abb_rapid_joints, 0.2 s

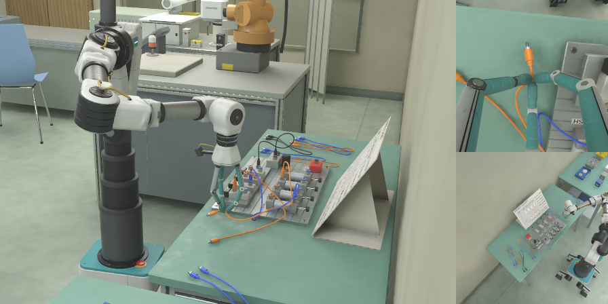R joints 67 71 -81 124 75 -83 -4, 463 -337 43, -1 0 -100, 53 85 -1, 2, tips 0 -6 201, 7 4 200, -7 5 201. Torso joints 343. Base. Camera 731 -1800 787, -17 92 -36, 98 19 3
MoveAbsJ [67.3,71.1,-80.7,124.4,75.0,-83.1,-4.3], vmax, fine, tool0;
g_MoveTo 2.0;
Set_thumb [0.0,-6.0,200.6];
Set_index [6.9,4.4,200.4];
Set_middle [-6.7,4.5,200.9];
Set_torso [343.2];
Set_base [0.0,0.0,0.0];

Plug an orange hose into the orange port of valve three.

MoveAbsJ [66.4,70.2,-81.2,122.9,73.8,-82.0,-4.6], vmax, fine, tool0;
g_MoveTo 6.6;
Set_thumb [0.0,7.5,195.1];
Set_index [-8.5,-4.3,193.9];
Set_middle [9.8,-6.0,193.5];
